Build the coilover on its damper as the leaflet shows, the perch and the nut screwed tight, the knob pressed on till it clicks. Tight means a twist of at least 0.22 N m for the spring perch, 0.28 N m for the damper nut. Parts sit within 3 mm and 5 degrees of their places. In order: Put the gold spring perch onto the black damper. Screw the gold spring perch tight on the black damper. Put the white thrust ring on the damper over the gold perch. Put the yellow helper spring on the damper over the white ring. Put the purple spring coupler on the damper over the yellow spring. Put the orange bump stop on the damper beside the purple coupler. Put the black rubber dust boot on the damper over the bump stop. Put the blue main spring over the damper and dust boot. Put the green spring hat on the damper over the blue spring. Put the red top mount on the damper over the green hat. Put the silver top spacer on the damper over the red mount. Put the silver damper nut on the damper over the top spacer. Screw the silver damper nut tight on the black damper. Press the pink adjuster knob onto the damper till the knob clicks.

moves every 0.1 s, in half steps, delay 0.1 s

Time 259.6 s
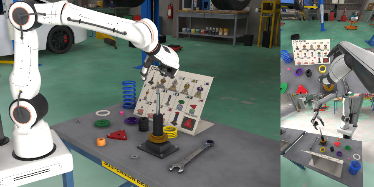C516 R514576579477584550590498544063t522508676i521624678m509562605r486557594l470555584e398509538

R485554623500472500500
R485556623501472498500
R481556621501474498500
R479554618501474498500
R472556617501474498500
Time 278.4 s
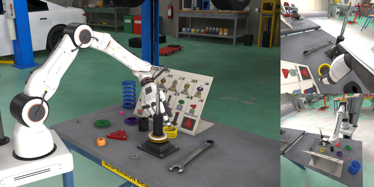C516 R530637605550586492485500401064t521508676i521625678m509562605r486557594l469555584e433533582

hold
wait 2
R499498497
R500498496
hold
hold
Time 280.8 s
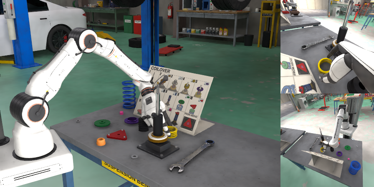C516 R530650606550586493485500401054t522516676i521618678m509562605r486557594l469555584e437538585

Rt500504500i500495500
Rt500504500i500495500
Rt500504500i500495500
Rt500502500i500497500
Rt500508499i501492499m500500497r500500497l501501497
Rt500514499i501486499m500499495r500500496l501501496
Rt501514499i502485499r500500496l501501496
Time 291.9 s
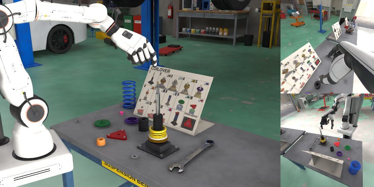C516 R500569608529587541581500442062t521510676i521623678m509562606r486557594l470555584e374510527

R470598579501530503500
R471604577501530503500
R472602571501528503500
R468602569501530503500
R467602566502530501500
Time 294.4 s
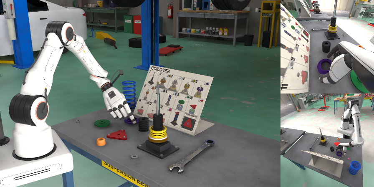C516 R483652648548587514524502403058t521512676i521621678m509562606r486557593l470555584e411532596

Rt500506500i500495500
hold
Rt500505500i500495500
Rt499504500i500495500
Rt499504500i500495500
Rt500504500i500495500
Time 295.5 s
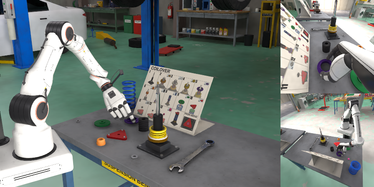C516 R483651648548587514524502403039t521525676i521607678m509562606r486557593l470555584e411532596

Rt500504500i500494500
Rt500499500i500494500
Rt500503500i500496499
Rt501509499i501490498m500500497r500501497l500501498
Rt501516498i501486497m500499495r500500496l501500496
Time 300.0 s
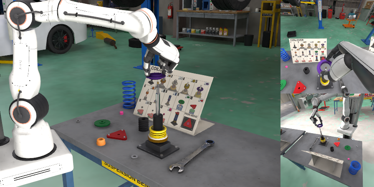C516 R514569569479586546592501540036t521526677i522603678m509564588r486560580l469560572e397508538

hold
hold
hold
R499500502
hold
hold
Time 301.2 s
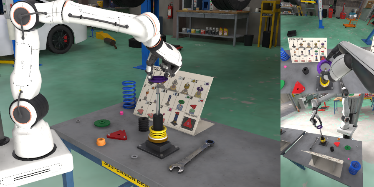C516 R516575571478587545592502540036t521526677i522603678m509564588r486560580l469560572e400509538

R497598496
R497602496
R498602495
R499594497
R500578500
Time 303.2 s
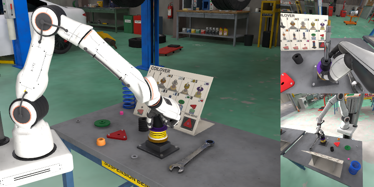C516 R516628570479586546592502540036t521526677i522603678m509564588r486560580l469560572e418513535

Rt501514498i501487497m500500502l501499501
Rt501503499i500499499m500499507r500499502l501499502
Rt500491500i499512500m500496512r500497509l501498506
Rt500487500i499517500m500499510r500497512l501498507
Rt500487500m499500509
Rt500494500i500506500r500501504l500499502
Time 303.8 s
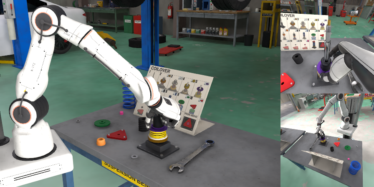C516 R516628570479586545592502540052t521516677i521617678m509562601r486557590l470557579e418513535

Rm500500503r500500502l500500502
Rl500500502
Rl500500502
Rl500500502
hold
Rl501499502
hold
R503488495
R508468484
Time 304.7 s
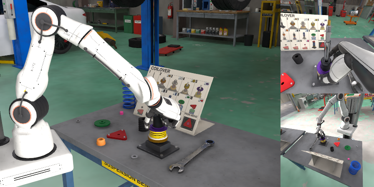C516 R516628570479586545592502540057t521513677i521620678m509562605r486557594l470555585e418513535

R517452464
R525444441
R512444430500492500500
R484442431498478499500
R450444444498462499500
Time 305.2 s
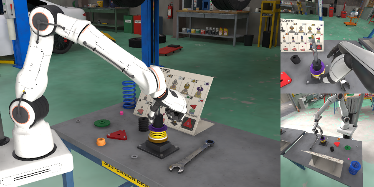C516 R519614556478587544590501544057t521513677i521620678m509562605r486557594l470555585e417513533

R419450464497452501500
R402456476497448501500
R397460482497444501500
R402466489497444501500
R405472500497442501500
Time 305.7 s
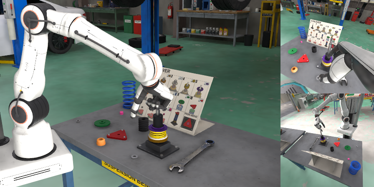C516 R496603547465589528563500577057t521513677i521620678m509562605r486557594l470555585e411511532

R410482511499442502500
R415494523499442502500
R422508536499444502500
R424518546499444502500
R432532557501446503500
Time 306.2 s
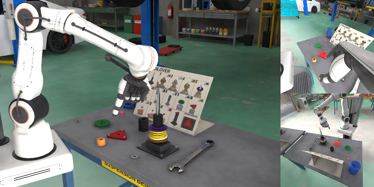C516 R474601551459591506517501598057t521513677i521620678m509562605r486557594l470555585e404510535

R436544570502444501500
R443552578503446499500
R447558583503446499500
R449564584503446499500
R453566581504448497500
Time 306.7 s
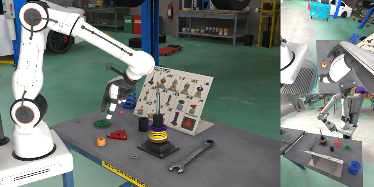C516 R458614569463592485466502594057t521513677i521620678m509562605r486557594l470555585e405510540

R457570572506448497500
R463578562506448497500
R472578544505452498500
R482572525507462499500
R492552511507474499500
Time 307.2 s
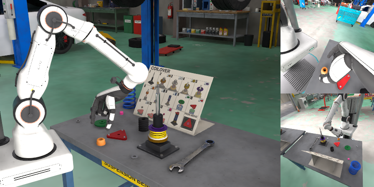C516 R450634584475592471427501568057t521513677i521620678m509562605r486557594l470555585e416513550

R496524503
hold
hold
hold
hold
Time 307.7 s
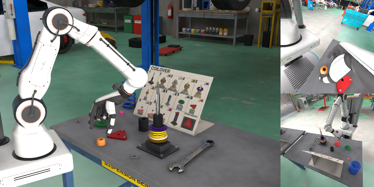C516 R449639585477593472422500563057t521513677i521620678m509562605r486557594l470555585e421515554

hold
R501498498
hold
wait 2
R499522497t500505500i500495500
R499544497t500511500i500490500
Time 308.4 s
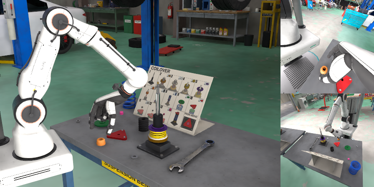C516 R450639585477593472422500563057t521513677i521620678m509562605r486557594l470555585e420515554

R498552499t500511500i500489500
R500548500t500501500i500499500
R500536500t500505499i501494499m500500498r500501499l500500499
R500524500t500503500i500496500m500500501r500501500l501500500
R498512499t500504500m500500501r500500501
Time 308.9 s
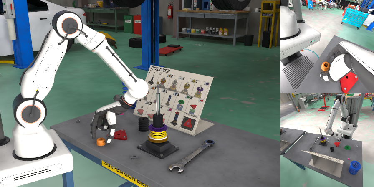C516 R450652585477593471422500563039t521524676i522608678m509562604r486557593l470555584e428519557

Rt500503500i500496500m500500501r499500500
R498498499501500498500t500501500i500499500r499500500
Ri500501500
Rt500502500i500497500
Rt500505500i500494500
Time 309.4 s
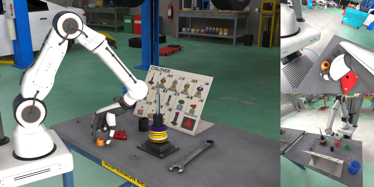C516 R450653585478593472422500563035t521527677i521605678m509562605r485557594l470555585e429520557

hold
Rt500504500i500494500
Rt500504500i500494500
Rt500504500i500494500
Rt500504500i500494500
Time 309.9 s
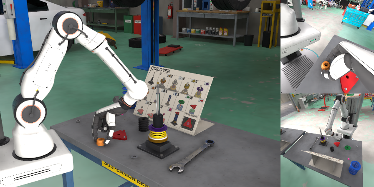C516 R450653585478593472422500563024t521534677i522596678m509562605r485557594l470555585e428520557

Rt500504500i500494500
Rt500504500i500494500
Rt500501500i500497499
Rt500505499i500494498m500500498r500500498l500500498
Rt501508498i501492497m500499495r500500496l501500496
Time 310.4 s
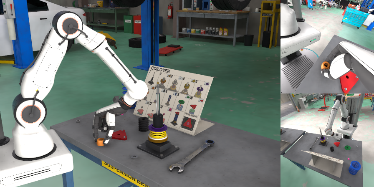C516 R450653585478593472422500563019t521536677i522591678m509562605r485557594l470555585e428520557

Rr500500496
Rt500509498i501492498m500500495r500500496l501501496
Rm500500495r500501496l501501496
Rt500508499m500500496r500501496
Rm500500496r500501496l500501497
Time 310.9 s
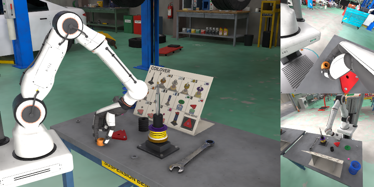C516 R450653585478593472422500563018t521537676i522590678m509561597r486557587l470557578e428520557

R501496498m500500496r500501496l500501497
R501484498m500500496r500501496l500501497
R500468500m500501496r500501497l500501497
R504444500500508500500
R511420497500518500500m500502498r499502498l500501499
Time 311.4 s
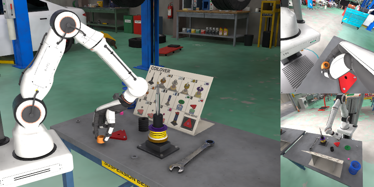C516 R450648586478593472422500563018t521537677i522590678m510562591r486558581l469558573e427518556

R519402490500534500500
R527390487499548502500
R529388488499554502500
R532384490499556502500
R529386488499554502500
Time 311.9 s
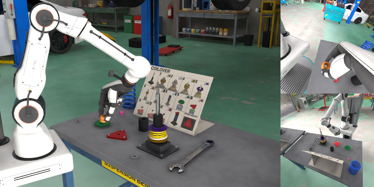C516 R456620584469594483452500588019t521537677i522590678m510564589r485560580l469559573e411511546

R529382488499556502500
R527384487499554502500
R530382486499556502500
R533388485497554501500
R536394487499554502500
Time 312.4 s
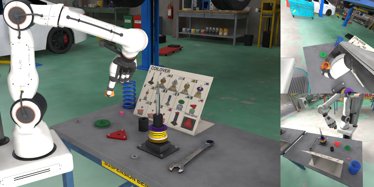C516 R464589582464593501502500600019t521537677i522590678m510564589r485560580l469559573e392508540

R539406487500554500500
R547418484500554500500
R565442480498554499500
R585472477498554499500
R600496474500554500500
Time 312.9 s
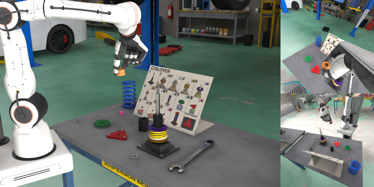C516 R478568578468593518551501586019t521537677i522590678m510564589r485560580l469559573e382508540

R608510471501556498500
R612516471499556497500
R607518473498554495500
R592516476498548495500
R568508482498536495500
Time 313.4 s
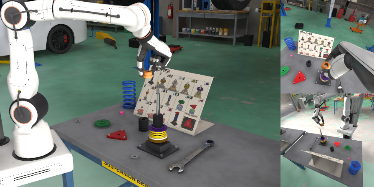C516 R507570571479593531586502552019t521537677i522590678m510564589r485560580l469559573e391508539

R539504491498520495500
hold
hold
hold
R502510501
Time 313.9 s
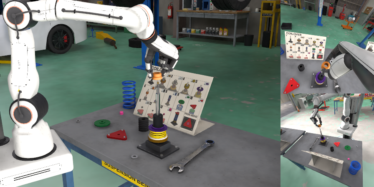C516 R514571570485593533591501540019t521537677i522590678m510564589r485560580l469559573e393508539

R504520500
R504526500
R500530500
R497536501500502500500
R497542501
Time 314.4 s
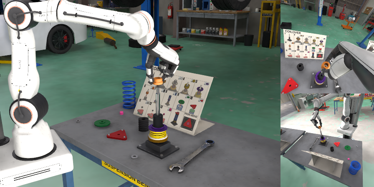C516 R515578570485593533591500540019t521537677i522590678m510564589r485560580l469559573e394508539

R497546501
R500552500
R500552500
R498550499
R497550496
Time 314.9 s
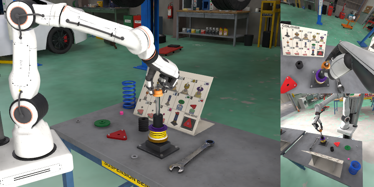C516 R515591570485593533592501540019t521537677i522590678m510564589r485560580l469559573e396508539

R499552497
R498552499
R498550499
R498544499
R498540499
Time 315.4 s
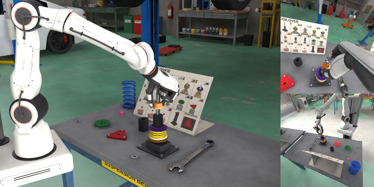C516 R515605570485593533592501540019t521537677i521591678m510564589r485560580l469559573e400509539

R498532499
R498522499
R498512499
hold
hold
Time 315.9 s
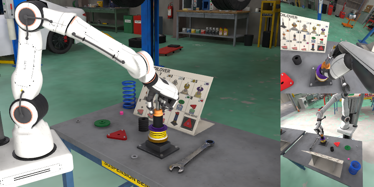C516 R515612570485593533592500540019t521537677i521591678m510564589r485560580l469559573e403509538

Rt500506499i501494499r500501499
Rt500502500i500498500
Rt500499500i500501500r500499500
Rt500499500r500499500
Rt500498500i500501500
Rt500497500i500502500
Rt500495500i500507500m500499502r500500502l500499502
Rt500491500i500512500m500501505r500497504l500500504
Ri500511500m499499508r500498508l500499505
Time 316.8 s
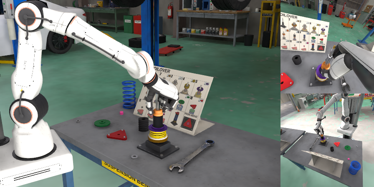C516 R515612570485593533592500540025t521533677i522596678m510563590r486559580l469559573e403509538

Rt500496500m499500509r500499506l500499505
Rm499499508r500500504l502497505
Rm500499507r500500503l502498504
Rr500500503l501498504
Rr500500503l500500503
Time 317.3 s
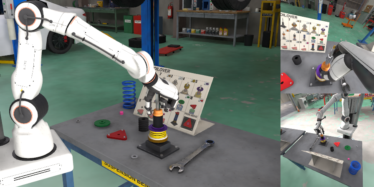C516 R515612570485593533592500540037t521526677i522607678m509562603r486557589l470556581e403509538

Rr500500503l500500502
hold
hold
R501476498t500496500i500504500
R503452495t500494500i500506500
R502424492
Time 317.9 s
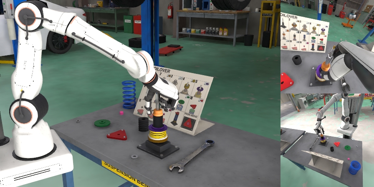C516 R515610570485593533592500540038t521525677i522608678m509562605r486557593l470555584e402509538

R500408491
R502396492
R502392496
R499392506501498503500
R495400522502494501500
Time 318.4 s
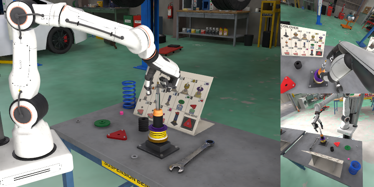C516 R516586568486594533592500539046t521520677i522613678m509562605r486557593l470555584e395508539

R485452558500490500500
R474508592499488502500
R467544605499486502500
R464560599500484500500
R466576591503484499500
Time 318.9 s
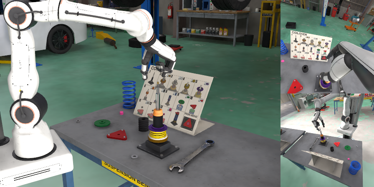C516 R512578585483594530588501547046t521520677i522613678m509562605r486557593l470555584e393508540

R472590583503486499500
R478598572501486498500
R482604565501486498500
R483606561503486499500
R484608557503486499500
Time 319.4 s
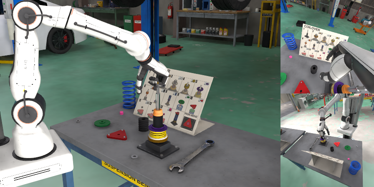C516 R505601606479594527580501559046t521520677i522613678m509562605r486557593l470555584e399509542

R483606554501488498500
R483594550501490498500
R486572540502492496500
R490550528502494496500
R493524512
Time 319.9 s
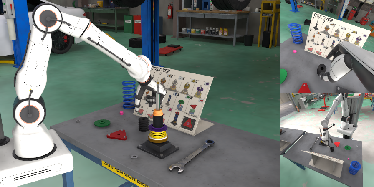C516 R501627620476594524573501568046t521520677i522613678m509562605r486557593l470555584e413512548

R496508503
hold
hold
R497520496
R497542496
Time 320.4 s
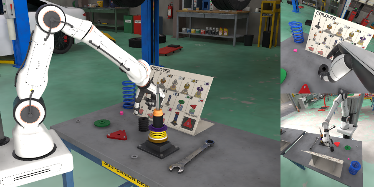C516 R500630622476594524572500569046t521520677i522613678m509562605r486557593l470555584e415513549

R497552496
R498550495
R497540496
R499528497
R498514499500500500500
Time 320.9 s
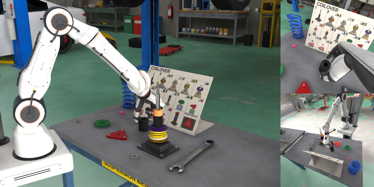C516 R500642621476594524572500569046t521520677i522613678m509562605r486557593l470555584e422515552

hold
hold
hold
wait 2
Rt500508500i500495500
hold
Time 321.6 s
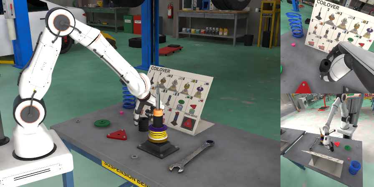C516 R500644621476594524572501569045t521521677i522612678m509562605r486557593l470555584e423516552

Rt500507500i500494500
Rt500505500i500494500
Rt500504500i500494500
Rt500505500i500494500
Rt500505500i500493500
